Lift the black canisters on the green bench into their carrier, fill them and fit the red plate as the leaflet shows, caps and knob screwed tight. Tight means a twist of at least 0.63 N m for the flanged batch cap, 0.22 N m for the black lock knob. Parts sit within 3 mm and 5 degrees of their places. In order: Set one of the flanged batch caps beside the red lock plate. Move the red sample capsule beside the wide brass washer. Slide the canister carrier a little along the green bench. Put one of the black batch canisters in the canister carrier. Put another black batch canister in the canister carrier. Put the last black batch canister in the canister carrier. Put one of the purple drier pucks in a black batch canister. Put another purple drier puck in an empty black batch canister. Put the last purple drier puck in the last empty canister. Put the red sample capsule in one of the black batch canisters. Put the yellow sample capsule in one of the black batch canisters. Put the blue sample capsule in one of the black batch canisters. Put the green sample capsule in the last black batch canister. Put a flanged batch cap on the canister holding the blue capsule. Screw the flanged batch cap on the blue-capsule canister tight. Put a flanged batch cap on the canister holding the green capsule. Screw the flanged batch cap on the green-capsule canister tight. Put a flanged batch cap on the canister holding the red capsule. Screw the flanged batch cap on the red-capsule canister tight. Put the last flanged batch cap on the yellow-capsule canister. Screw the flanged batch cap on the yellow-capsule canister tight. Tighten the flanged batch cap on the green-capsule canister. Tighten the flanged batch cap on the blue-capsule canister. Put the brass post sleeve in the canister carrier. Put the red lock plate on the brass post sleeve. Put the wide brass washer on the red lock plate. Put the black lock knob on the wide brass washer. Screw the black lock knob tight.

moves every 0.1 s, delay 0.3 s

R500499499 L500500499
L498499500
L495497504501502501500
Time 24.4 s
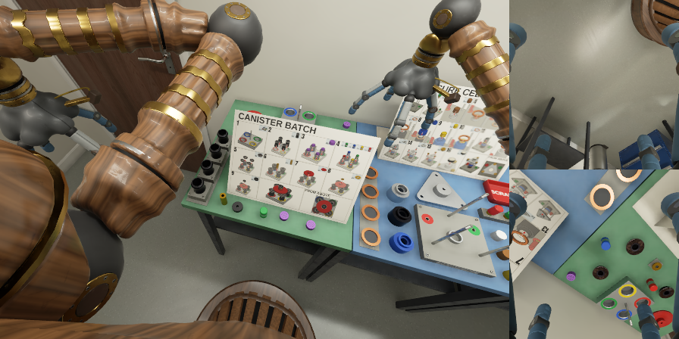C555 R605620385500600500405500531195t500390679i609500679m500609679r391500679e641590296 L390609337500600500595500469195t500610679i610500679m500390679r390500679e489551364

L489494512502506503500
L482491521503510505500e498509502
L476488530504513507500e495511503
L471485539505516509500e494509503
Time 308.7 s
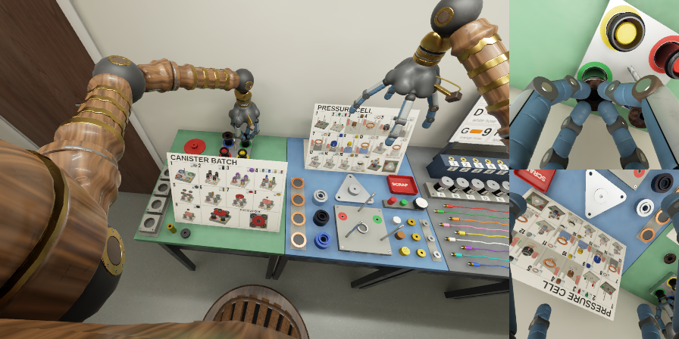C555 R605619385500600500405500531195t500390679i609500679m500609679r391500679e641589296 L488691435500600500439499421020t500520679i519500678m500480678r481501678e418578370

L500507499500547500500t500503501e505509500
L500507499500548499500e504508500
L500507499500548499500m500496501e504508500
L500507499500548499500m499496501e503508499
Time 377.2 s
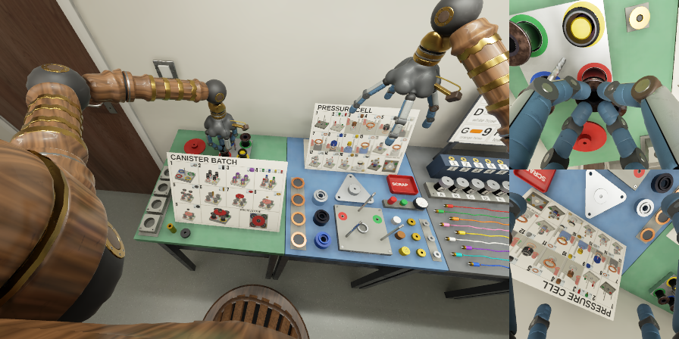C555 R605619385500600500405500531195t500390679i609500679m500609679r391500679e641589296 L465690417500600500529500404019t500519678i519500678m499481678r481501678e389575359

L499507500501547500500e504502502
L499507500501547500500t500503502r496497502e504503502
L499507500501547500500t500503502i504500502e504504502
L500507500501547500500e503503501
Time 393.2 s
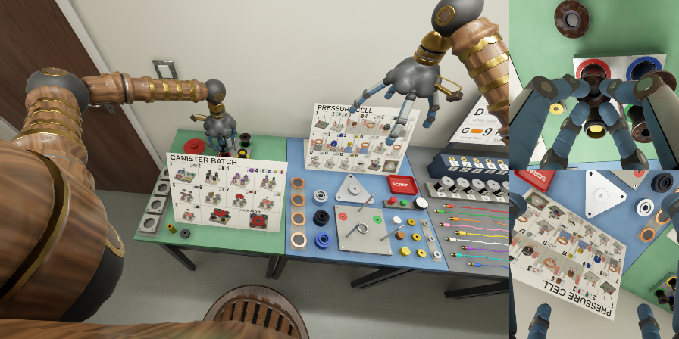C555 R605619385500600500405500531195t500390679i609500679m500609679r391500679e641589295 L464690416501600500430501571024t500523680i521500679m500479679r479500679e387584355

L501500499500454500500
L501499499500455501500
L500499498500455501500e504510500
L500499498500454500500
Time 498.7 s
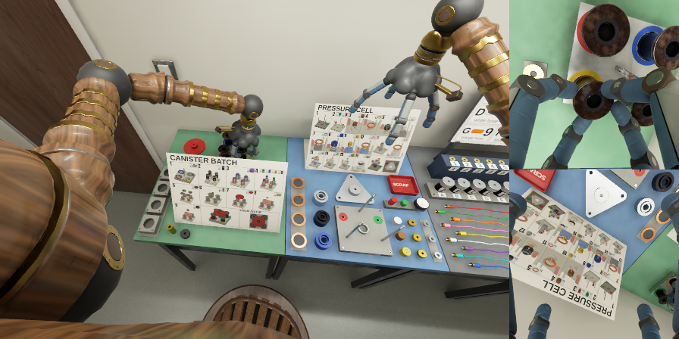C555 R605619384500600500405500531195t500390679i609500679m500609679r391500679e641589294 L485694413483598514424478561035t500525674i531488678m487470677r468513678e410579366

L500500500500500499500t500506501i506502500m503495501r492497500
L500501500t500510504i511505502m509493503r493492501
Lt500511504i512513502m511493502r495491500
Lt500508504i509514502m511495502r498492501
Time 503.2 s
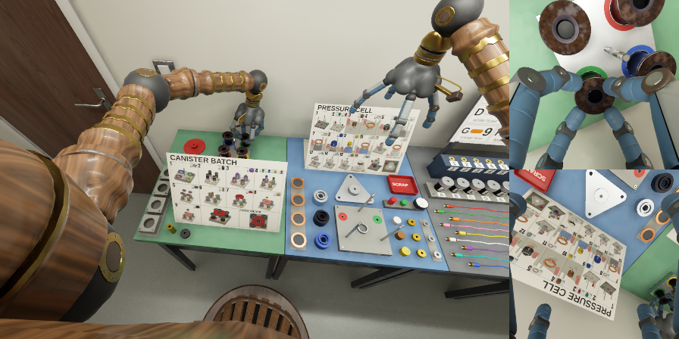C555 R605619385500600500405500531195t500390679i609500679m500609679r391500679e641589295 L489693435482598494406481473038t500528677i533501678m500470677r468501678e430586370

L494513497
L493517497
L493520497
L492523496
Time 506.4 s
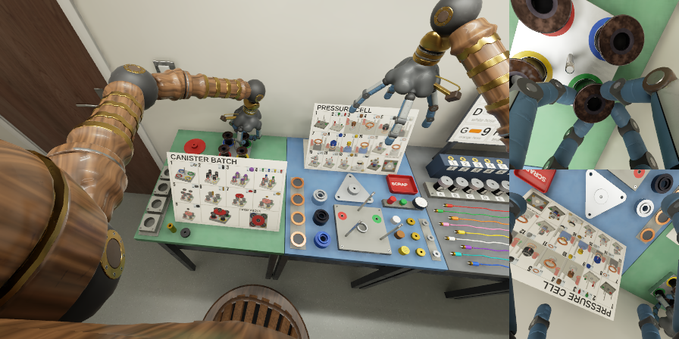C555 R605619386500600500405500531195t500390679i609500679m500609679r391500679e641589298 L486695437482598513417478551033t500524672i525483674m483471674r468511678e423583371

hold
L500512498496497497500
L504506497496489497500e509506500
L506500496497486497500
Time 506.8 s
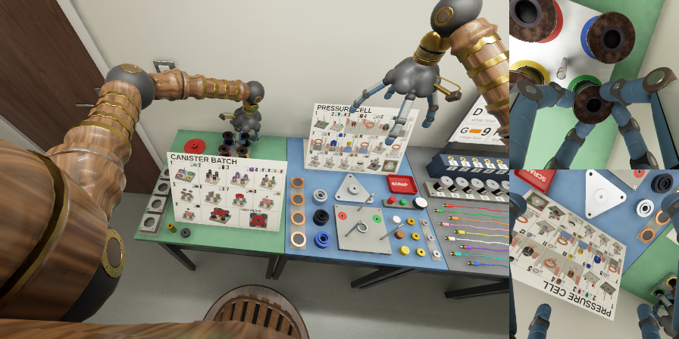C555 R605619386500600500405500531195t500390679i609500679m500609679r391500679e641589298 L486695437482597514421477557032t500523672i524481674m482471674r468512678e422583371

L507495496498487497500t500489496i478507489m506521490r525491487
L506494495498493497500t500495498i490501496m500507497r508497497
Lt500499498i496496497m496499499r498501500
Lt500500498i497496497m496498499r498501500
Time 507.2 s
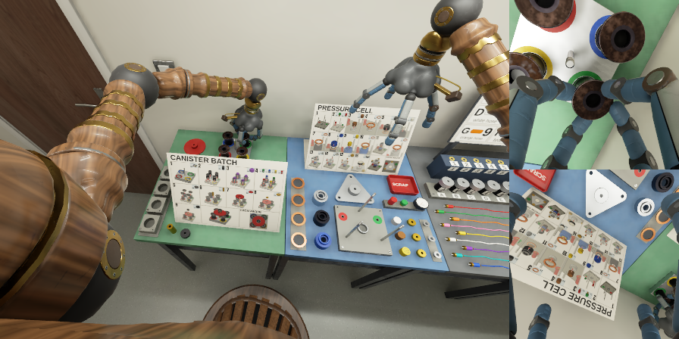C555 R605619385500600500405500531195t500390679i609500679m500609679r391500679e641589295 L488694435481598509411479540034t500526675i531488678m490472675r470510678e425583369

L503497497499500498500t500501499i498498498m497498499r498500500
Lt500501499i499500498m499499499r498500499
Lt500506501i505503500m502495500r493498500
Lt500509503i510508501m508492502r492493500
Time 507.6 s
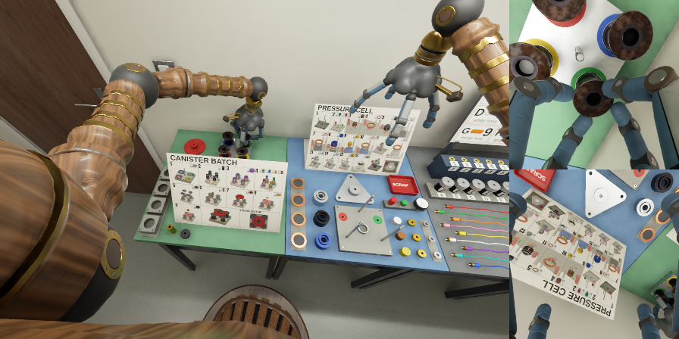C555 R605619384500600500405500531195t500390679i609500679m500609679r391500679e641589295 L489694434482598508410481539038t500527673i531483676m485469675r467512678e425583370

Lt500510504i512509502m511492503r493491501
Lt500508504i507513502m510494503r496492501
L500497498t500505503m507496502
L500487498t500503502i500506501m504498501r499498500
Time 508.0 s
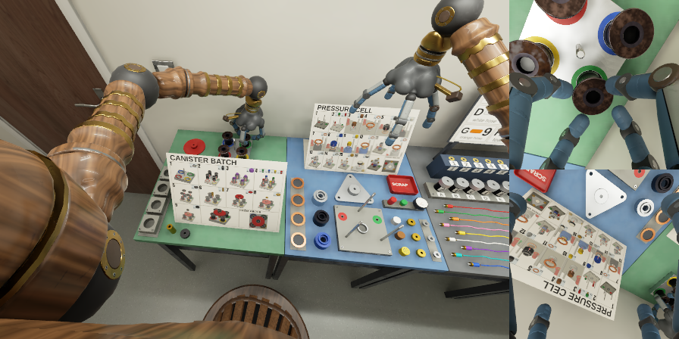C555 R605619385500600500405500531195t500390679i609500679m500609679r391500679e641589295 L489694434483598507410481539054t500536676i539490677m492462677r460505678e424583369

L500477499500498500500r500499500
L499477498500490499500t500501500r500499500e502490502
L499483496499481499500m501499500e506495502
L498487497499476499500i500501500e506500501
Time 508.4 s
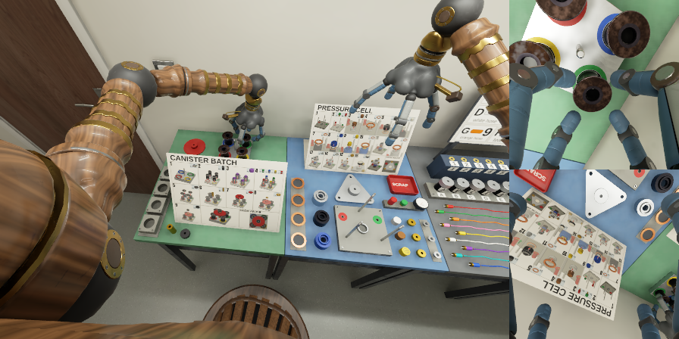C555 R605619384500600500405500531195t500390679i609500679m500609679r391500679e641589295 L489688434483598507409481537063t500541679i542499679m499459679r458501679e423580370

L497490497499476499500e506502501
L495491498500476499500e503502500
L494492498500476499500e502503500
L494493498500476498500e501504500
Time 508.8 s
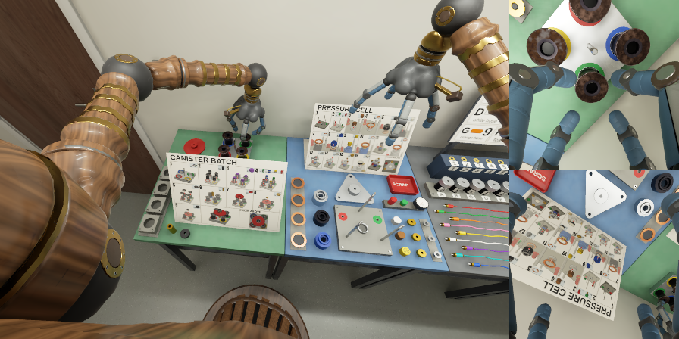C555 R605619385500600500405500531195t500390679i609500679m500609679r391500679e641589295 L488682433483599501402483506064t500541679i542500679m500458679r458500679e422577370

L494493499500476498500e499503499
L493493499500475499500
L493494498501475499500
L493495499501475499500
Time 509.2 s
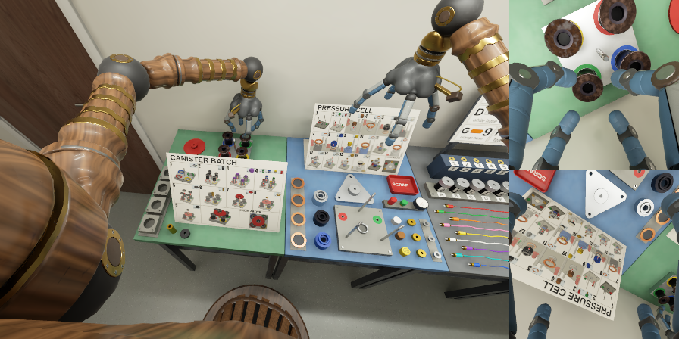C555 R605619384500600500405500531195t500390679i609500679m500609679r391500679e641589295 L486679433486599495406486469064t500541679i542500679m500458679r458500679e420577369

L492496499501474499500e496503498
L492496499501473499500e497502499
L492496499501473498500e494502498
L492497500501473498500
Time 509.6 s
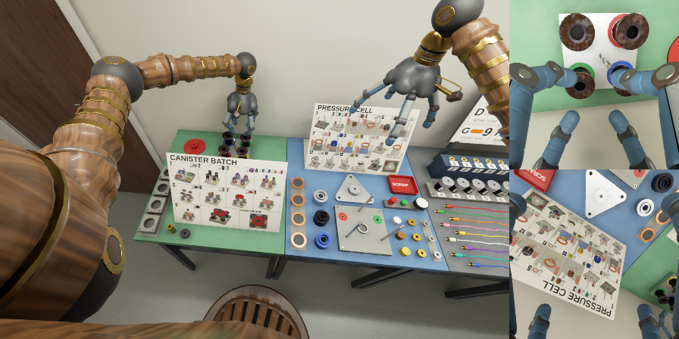C555 R605619384500600500405500531195t500390679i609500679m500609679r391500679e641589295 L482677433490599492426487434064t500541679i542500679m500458679r458500679e416578368

L491497500501473499500
L492498499502473500500
L492498499502474500500e493502497
L492499499501474499500e496501499
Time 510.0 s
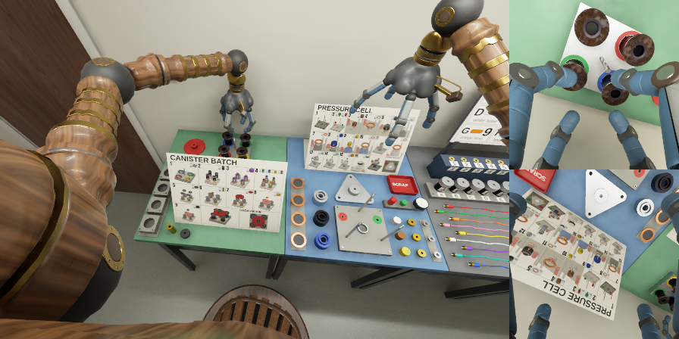C555 R605619384500600500405500531195t500390679i609500679m500609679r391500679e641589295 L479676433496599491460490409064t500541679i542500679m500458679r458500679e411578367

L492499500501473499500
L492500500502474500500
L492501500502475500500
L492501500502475500500e497504499
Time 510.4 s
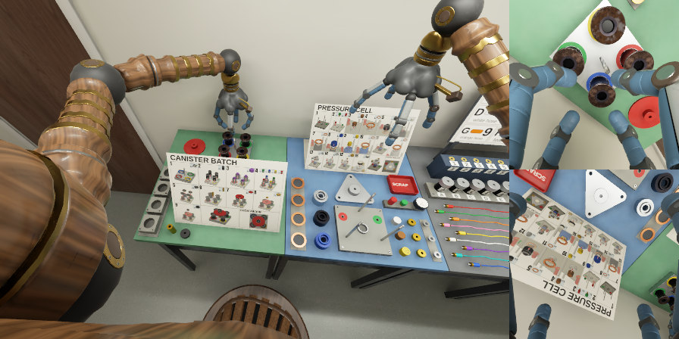C555 R605619385500600500405500531195t500390679i609500679m500609679r391500679e641589295 L476676433500600492501492400064t500541679i542500679m500458679r458500679e405579365

L493502500501476501500e499501499
L494502500501476501500e501503500
L494502500502477500500e498503499
L494503500502477500500
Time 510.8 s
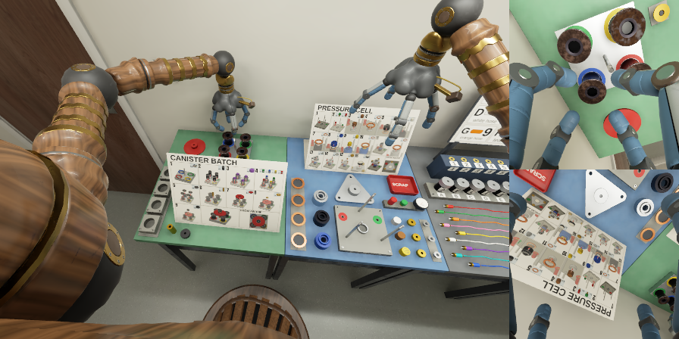C555 R605619385500600500405500531195t500390679i609500679m500609679r391500679e641589295 L473677434502600495539495408064t500541679i542500679m500458679r458500679e402579363

L494504501501477501500
L495505501501477501500
L496506501501477501500
L496507501501477501500e506504502
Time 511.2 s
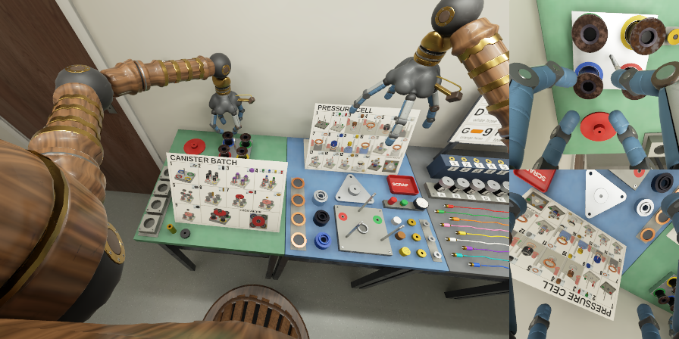C555 R605619385500600500405500531195t500390679i609500679m500609679r391500679e641589295 L470678435502600498569497428064t500541679i542500679m500458679r458500679e399580362

L496508502501476502500e507503502
L497509502501478502500e508506502
L499510501501481501500e509509502
L500505500501489500500
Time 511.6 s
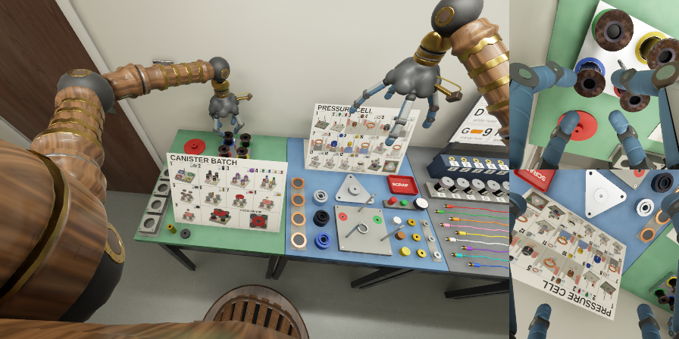C555 R605619385500600500405500531195t500390679i609500679m500609679r391500679e641589295 L468682436501600499591499458064t500541679i542500679m500458679r458500679e399582362

L500501499500497500500
hold
hold
hold
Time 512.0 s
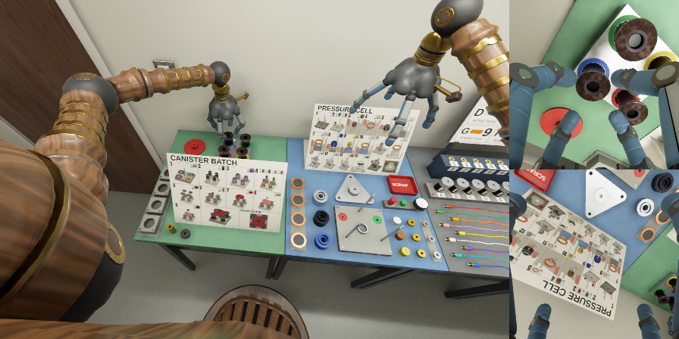C555 R605619385500600500405500531195t500390679i609500679m500609679r391500679e641589295 L467686437500600500597500476064t500541679i542500679m500458679r458500679e400584362

hold
hold
L501498499
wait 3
L498505499498499490500t500501500i501500500m500499500r499500500
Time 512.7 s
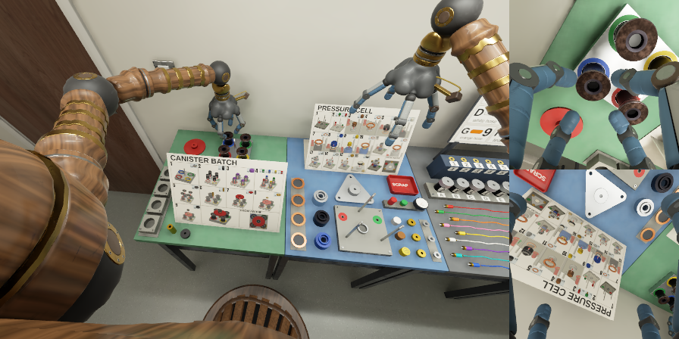C555 R605619385500600500405500531195t500390679i609500679m500609679r391500679e641589295 L467685437500600500597500475064t500541679i542500679m500458679r458500679e401584362

L497512499496499481500
L496515499497499486500
L498514499
L500511499
L502508498t500497500i498500500m500503500r503500500e507504502
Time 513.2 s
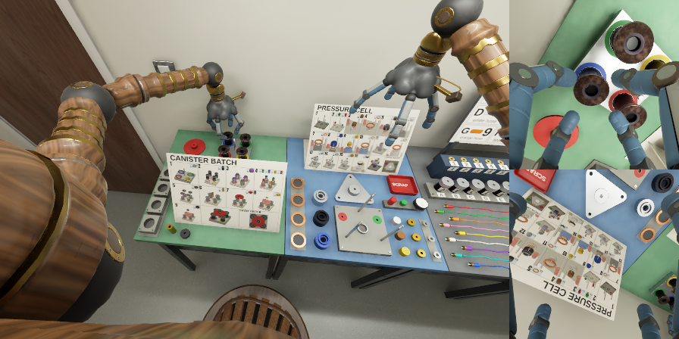C555 R605619385500600500405500531195t500390679i609500679m500609679r391500679e641589295 L467689437516599496596483477066t500542679i543500679m500457679r457500679e396592358

L501504498t500495500i496500500m500505500r505500500e506501503
L500500499i496500500r505500500
Lt500495500i495500500m500505500r505500500
Lt500495500i495500500m500505500r505500500
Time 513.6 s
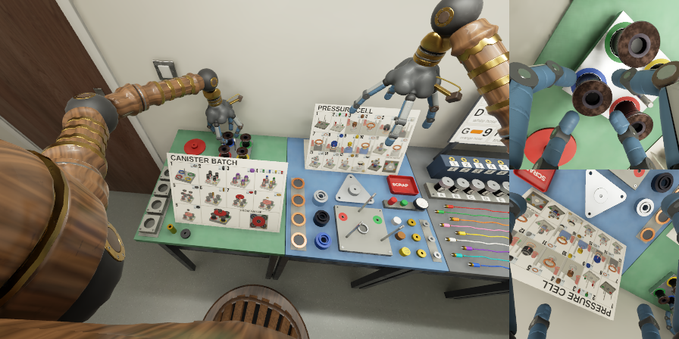C555 R605619385500600500405500531195t500390679i609500679m500609679r391500679e641589295 L467694437518598495596482477063t500541679i542500679m500458679r459500679e397594358

Lt500495500i495500500m500500499r505500500
Lt500495500i495500500m500499500r505500500
Lt500495500i500499500r500500499
Lt500495500
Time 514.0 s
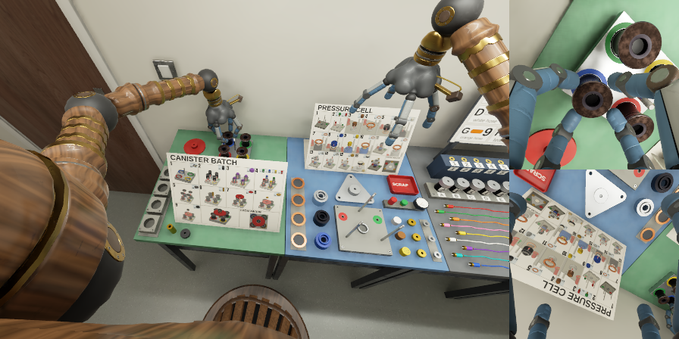C555 R605619385500600500405500531195t500390679i609500679m500609679r391500679e642589295 L467694437518598496596482477052t500534679i536500679m500463679r464500679e397594358

Lt500496498i492500497m500507497r510500496
Lt500488493i478501490m500521491r523500490
Lt500480488i468501483m500533483r534500483
Lt500480488i465500481m500534482r535499481
